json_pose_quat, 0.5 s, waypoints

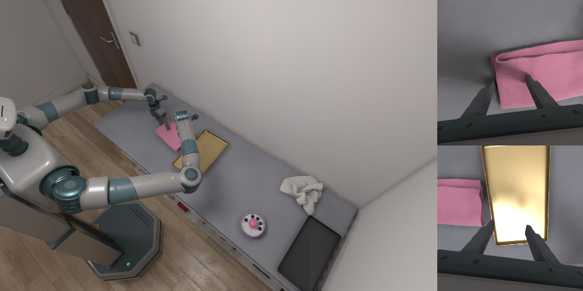R 641 -218 138, 0 0 -100, -18 -98 0, 73. L 702 93 29, -1 -21 -98, -4 -98 21, 73. Base. Camera 171 -857 1283, 42 37 -83, 64 -77 -1
{"right": {"position": [0.641, -0.218, 0.138], "rotation": [0.000, -0.996, 0.088, -0.001], "gripper": 0.073}, "left": {"position": [0.702, 0.093, 0.029], "rotation": [0.106, 0.994, -0.018, -0.002], "gripper": 0.073}, "base": [0.000, 0.000, 0.000]}

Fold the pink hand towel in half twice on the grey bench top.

{"right": {"position": [0.641, -0.218, 0.139]}, "left": {"position": [0.701, 0.093, 0.020], "rotation": [0.107, 0.994, -0.018, -0.001]}}
